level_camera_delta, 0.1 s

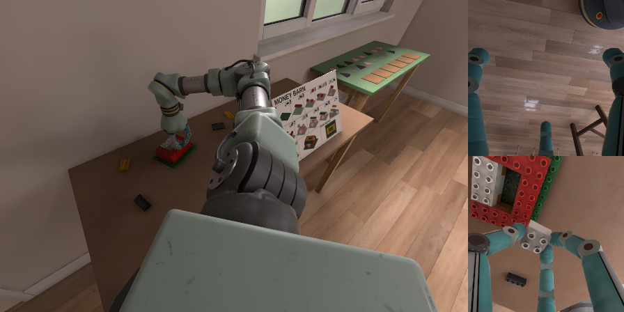R -216 533 559, 0 100 -1, 81 -1 -58, 24, tips 0 -36 147, 10 7 147, -10 7 147. L -156 317 -667, 0 100 0, 21 0 98, 142, tips 0 82 147, 71 -41 147, -71 -41 147. Base. Head -78 47. Camera 1402, 0 73 68, 100 0 0

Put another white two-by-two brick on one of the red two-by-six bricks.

R444521512501488500485t500510497i497495498m503494498 L500500500 B500500500
